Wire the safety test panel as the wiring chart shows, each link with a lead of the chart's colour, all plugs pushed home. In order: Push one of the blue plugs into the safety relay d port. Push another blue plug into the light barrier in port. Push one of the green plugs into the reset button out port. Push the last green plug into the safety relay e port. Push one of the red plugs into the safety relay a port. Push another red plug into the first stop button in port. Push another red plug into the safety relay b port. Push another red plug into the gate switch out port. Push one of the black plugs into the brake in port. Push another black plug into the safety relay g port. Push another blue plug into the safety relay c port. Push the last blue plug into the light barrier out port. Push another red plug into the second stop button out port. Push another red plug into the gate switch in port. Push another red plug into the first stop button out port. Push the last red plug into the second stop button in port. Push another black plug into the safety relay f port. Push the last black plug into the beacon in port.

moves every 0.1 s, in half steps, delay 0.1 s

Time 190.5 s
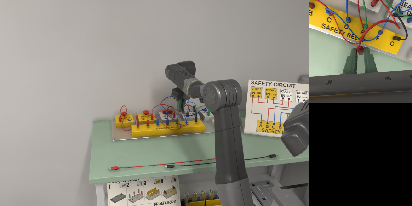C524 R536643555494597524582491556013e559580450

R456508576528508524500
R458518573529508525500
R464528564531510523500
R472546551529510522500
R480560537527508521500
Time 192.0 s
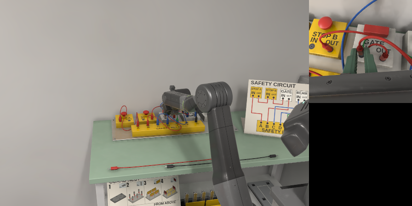C524 R521663581472571564591500541013e555585459

R504502498
R504504498
R503508499
R501512498
R501518498
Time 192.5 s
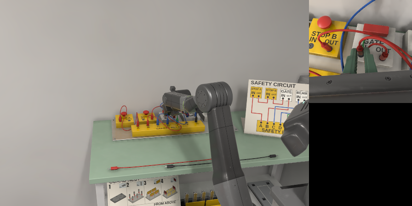C524 R521664581471571564591500541013e555585459

R501524498
R501528498
R501526498
R501524498
hold
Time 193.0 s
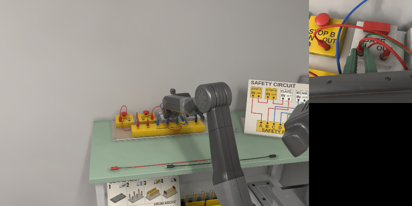C524 R521667581471570566591500541013e554586461

R501506498
R502496497
R502494497
hold
hold
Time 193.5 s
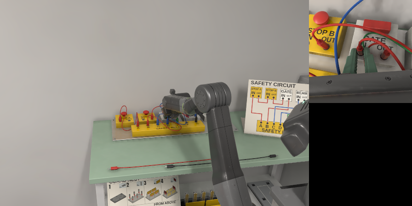C524 R521668581471571564591500541013e554586461

R502494497500500500510
hold
hold
hold
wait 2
R501498498
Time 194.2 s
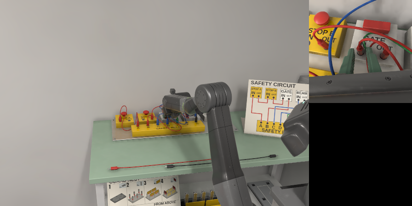C524 R521667580471571564591500541022e554586460

R504488493
R508472484
R513452471498504503500
R519434457496508507500
R525424447495514513500
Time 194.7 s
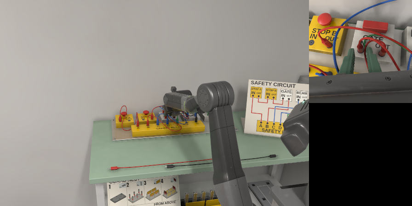C524 R523662578471571564592501540023e556583456

R526420441491520518500
R525424436489524522500
R518430431488526523500
R500446423488526523500
R481462416490526524500
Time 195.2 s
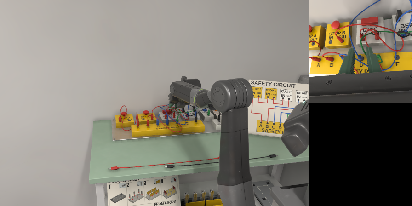C524 R528642562471571564596519521023e564574437

R465476411490526524500
R455484408488526523500
R452490408488526523500
R454494414487524522500
R458502426480522521500
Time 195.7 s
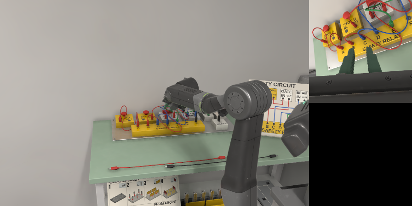C524 R519636538471571564591541495023e569570418

R460514439474520520500
R463522450473518519500
R464526455471516517500
R465528458468516518500
R464528459466516517500
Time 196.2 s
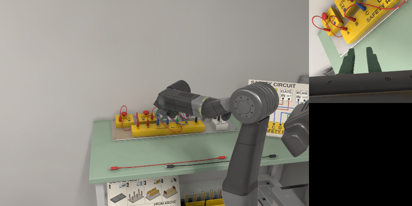C524 R508640522469579553579552469023e571570413

R465528458466514517500
R466528459469514516500
R466526459469516516500
R465526458468516518500
R465526458468516518500
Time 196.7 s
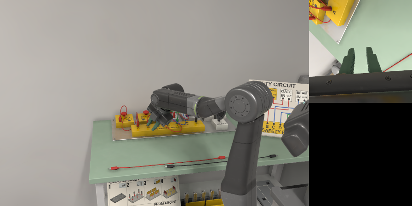C524 R499647511463587534564550442023e568570416

R465528458467514515500
R465526458469514516500
R466526456468516518500
R466526456468516518500
R466526459469514516500
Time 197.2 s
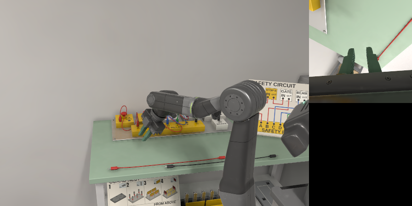C524 R489655499452587514547539421023e565570419

R466526459469514516500
R466528459468516518500
R466528459468516518500
R468530460469516516500
R470528461470514515500
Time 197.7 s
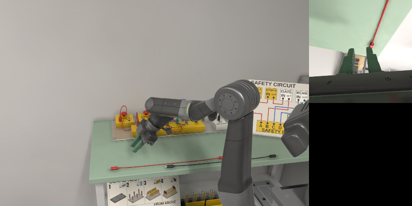C524 R479663488440580498529519406023e561571422

R471526466473514514500
R479520473479510511500
R487512483486506508500
R495504492
hold
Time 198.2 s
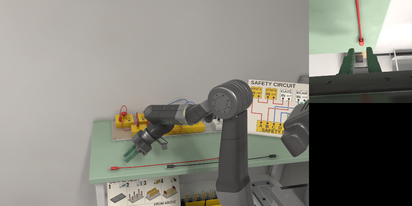C524 R472669481431571488517501402023e558572425

hold
hold
hold
R503500499
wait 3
R490504497
R475510494
R457520493499498502500
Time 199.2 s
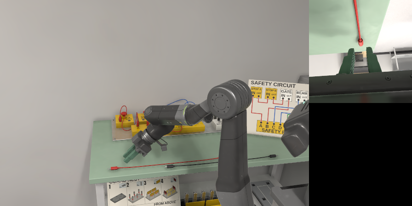C524 R471669480430571488517501402023e557573426

R450526491
R456530492
R474528493
R488522497
R497514498
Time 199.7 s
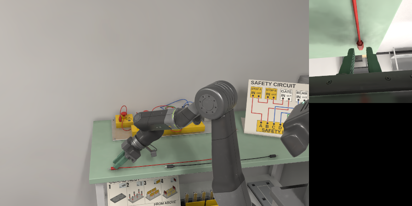C524 R460677479430570487518500402023e549575431

R501506498
hold
hold
R502498501500500500477
hold
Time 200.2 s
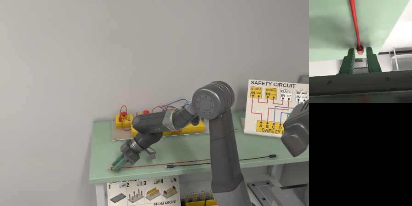C524 R460679478430570487518500402023e548576432

hold
hold
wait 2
R503486499
R502472501503498499500
R502456508507496497500
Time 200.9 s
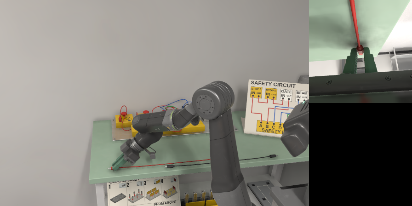C524 R460678479430570487518500402013e548576431

R504446516509492493500
R506442529516486489500
R506444541523482486500
R505446545525480482500
R506448548525478482500
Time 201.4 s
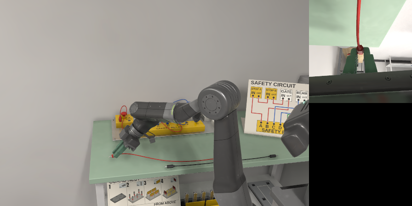C524 R461664485437577489528510405013e551574428

R505452550525478482500
R508458554526478483500
R507462558526478483500
R508466561526480483500
R507468562525480482500
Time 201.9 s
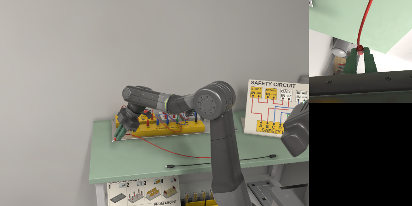C524 R462652499453588497550525417013e548576431

R507468562525478482500
R509468563526478483500
R509470563526478483500
R509474563526478483500
R507482565526480483500
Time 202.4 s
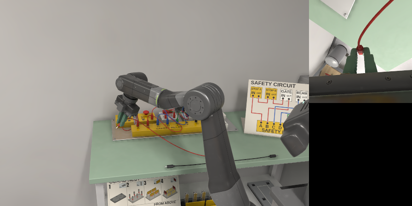C524 R464644516467594511570532436013e541580438

R509490566526480483500
R508496568526478483500
R510502569526478483500
R510504569526478483500
R510504569526478483500
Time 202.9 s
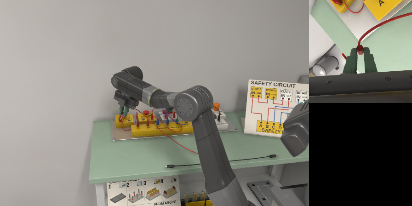C524 R466642535478594527586532460013e534585445

R510504569526480483500
R510502569526480483500
R508502568526478483500
R508504568526478483500
R509508566526478483500
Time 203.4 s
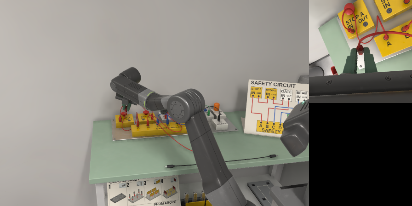C524 R467644554486588545596523485013e530591452

R507518558526480483500
R506530548526480483500
R504546535526478483500
R505554526524480484500
R503556514519484488500
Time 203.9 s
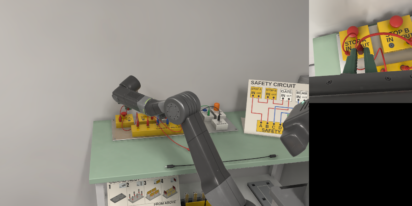C524 R469651569488577562599508509013e528595457

R502552508513488494500
R502536504507494497500
R503522502
hold
R504500498
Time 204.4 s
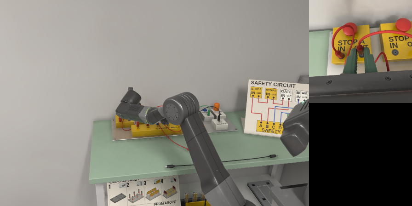C524 R469663572488571569598500518013e527596459

hold
hold
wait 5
R503500499
R503502499
R503508499
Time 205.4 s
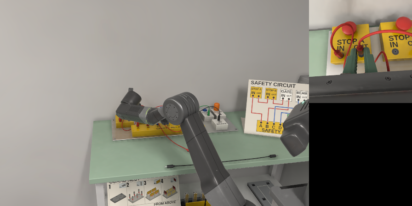C524 R469664571488572569598500518013e527596459

R503512499
R503516499
R502520497
R501526498
R501526498
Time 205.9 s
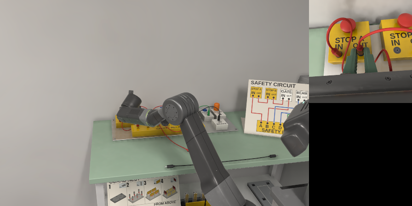C524 R469667571487571570598500518013e526597459

hold
R503520499
R503504499
R503496499
R503494499
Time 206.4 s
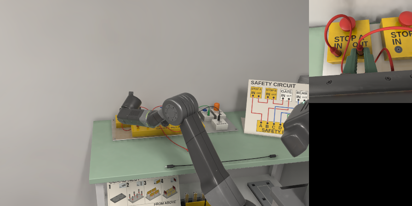C524 R469668572487571569598500518013e526598460

hold
hold
R502492497502500501510
hold
hold
hold
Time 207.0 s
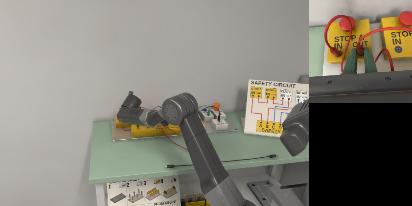C524 R469668572487572569598500518013e526597460

hold
R503502499
R502496497
R503484490
R506466478501498498500
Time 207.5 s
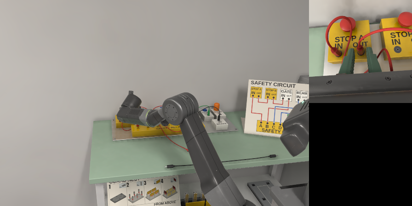C524 R469667571487571569598500518023e526597459

R508448467500496496500
R511434455501492491500
R511426443502486485500
R514424438502480480500
R516426435503478479500
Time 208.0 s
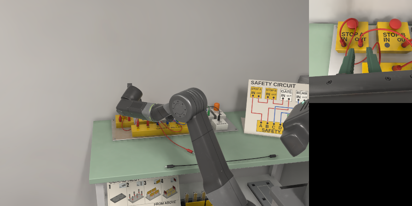C524 R471651560488571569596491526023e532589450

R522434432503478479500
R533446429504482481500
R547460426503488488500
R559474421501492491500
R566484421499494495500
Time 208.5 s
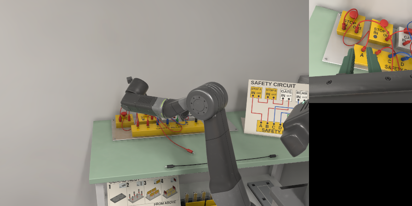C524 R480637541488571569588476541023e544578435

R566490425497496493500
R562498439492496490500
R555510459482496487500
R551522477474496485500
R546528490470496484500
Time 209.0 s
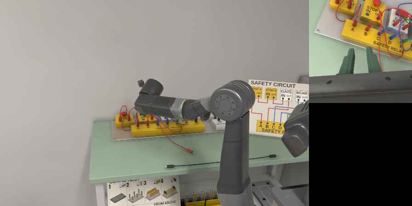C524 R496637525491578562584472547023e559572421

R544532494468498483500
R544530494466498482500
R545530495466496482500
R545530495466496482500
R545530495467496480500
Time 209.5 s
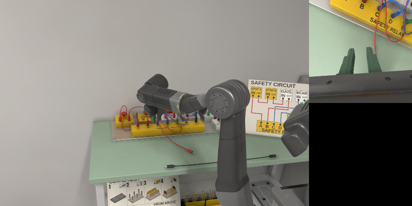C524 R507646524503593536577475558023e557573426

R544528494469496481500
R545528495468498483500
R545530495466498482500
R545530495467496480500
R545530495469496481500
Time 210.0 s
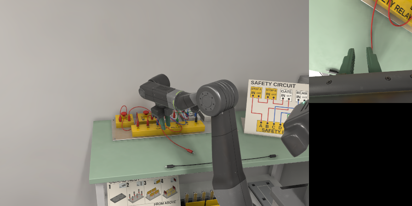C524 R519654522518598507572482567023e552576437

R546528493468496483500
R545530492466496482500
R544530494467496480500
R543532495469496481500
R541532494469498481500
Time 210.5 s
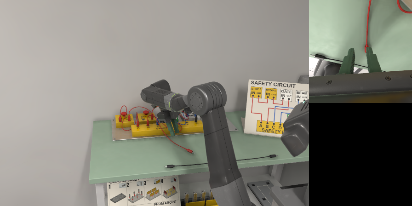C524 R531662521534592480566492574023e547583450

R539530493471498482500
R531524495476496486500
R524516496483498490500
R514510497491498495500
R507504497497500498500
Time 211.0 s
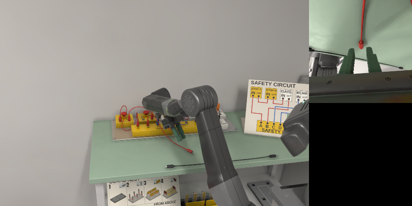C524 R539669520546580461564500576023e543590461

hold
hold
R510504492
R520512482500504500500
R533520473500508500500
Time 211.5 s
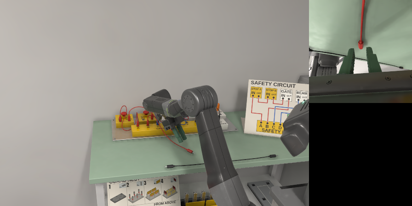C524 R540670519546579461565500576023e543590461

R540528468500508500500
R533530473502506501500
R520528482
R511522490
R506514494
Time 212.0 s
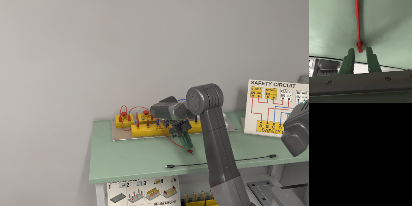C524 R548677513544580459569500573023e547587459

R502506497
hold
hold
R501500498500500500477
hold
hold
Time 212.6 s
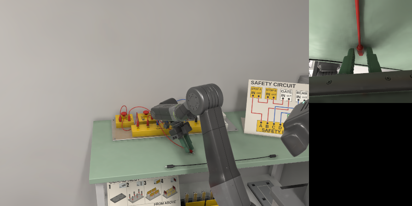C524 R548679512544580459569500573023e547588459

hold
hold
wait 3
R500486500
R497470501
R491452504507504504500
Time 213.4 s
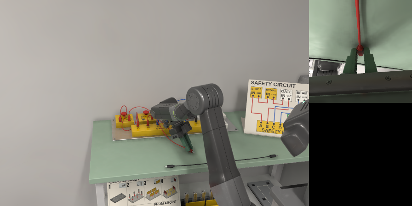C524 R548677512544580459569500573013e547588459

R483438509515506507500
R472430516522508511500
R462432521527512514500
R455434524531514514500
R450438526533514515500
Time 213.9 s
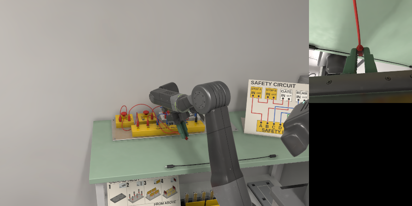C524 R540661517534589471574494567013e550582452

R445444530533512515500
R440450534533512515500
R437454535532514517500
R436458536534514518500
R437464539535512516500
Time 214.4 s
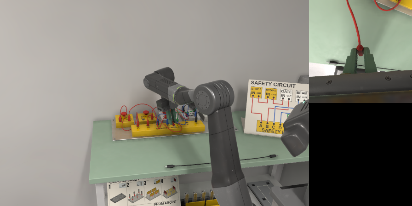C524 R524647526519598496583486553013e551579445

R441470544533512515500
R446480554533514515500
R453492563535514516500
R456500569535512516500
R457504572535512516500
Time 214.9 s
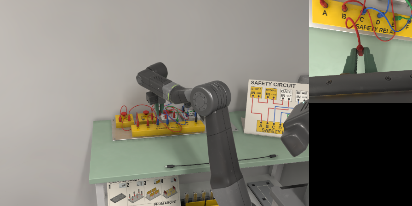C524 R509642540506597525591484538013e548580444

R458506573535514516500
R460506574535514516500
R460506574535512516500
R460508574533512515500
R463516569533514515500
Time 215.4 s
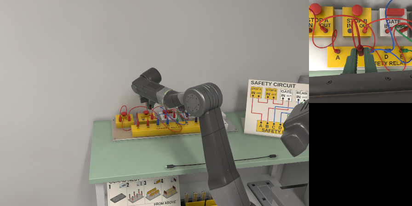C524 R497643560498585553597488522013e543583449

R468526560535514516500
R475542546536512514500
R482558534534512513500
R487566522526508511500
R493562512516506508500
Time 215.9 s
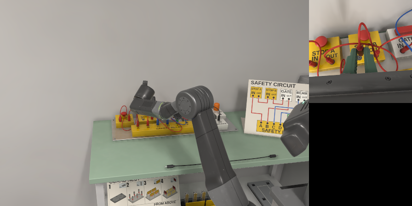C524 R490654574497565576600497507013e538588454

R500544504509502505500
R503526499
R504512498
hold
hold
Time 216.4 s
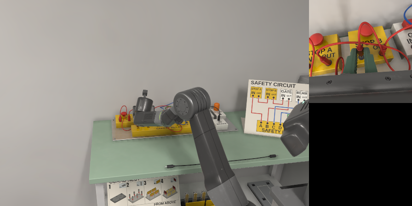C524 R489663575496561579600500506013e536591458

hold
R503500499
R502504501
R502510501
R503514499
R504518498
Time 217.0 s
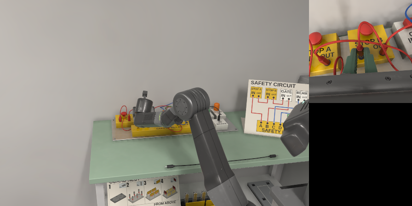C524 R489665576496561579600499506013e536592459

R504522498
R503526499
R503524499
R503524499
R503518499
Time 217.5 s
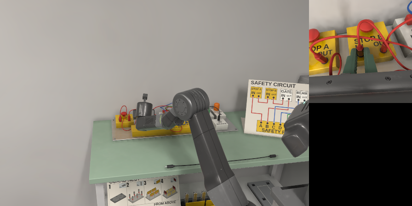C524 R489668575496559580600500506013e535593460

R503504499
R503496499
R503494499
hold
hold
